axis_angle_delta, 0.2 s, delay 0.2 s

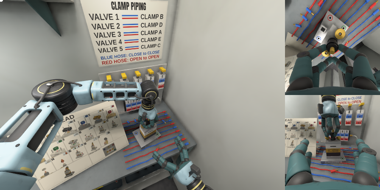R 357 -65 1011, 76 64 7, 64 -77 0, 112, tips 19 -66 131, 19 66 131, -19 66 131, -19 -66 131. L 461 40 1021, 1 0 -100, -28 -96 -1, 23, tips 20 19 130, 19 -20 130, -19 -5 130, -19 5 130. Base. Camera 138 13 1476, 77 12 -62, 16 -99 0

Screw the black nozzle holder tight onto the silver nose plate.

right position: 0.0 0.0 0.0; rotation: -0.99 -0.08 -0.08 0.1; thumb: 0.0 0.0 0.0; index: 0.0 0.0 0.0; middle: 0.0 0.0 0.0; ring: 0.0 0.0 0.0
left position: 0.0 0.3 0.0; rotation: 0.00 0.00 -1.00 6.4; gripper: 0.7; thumb: -0.1 -1.7 -0.7; index: 0.2 2.7 -1.2; middle: 0.0 2.4 -1.5; ring: 0.0 -2.4 -1.5
base: 0.0 0.0 0.0
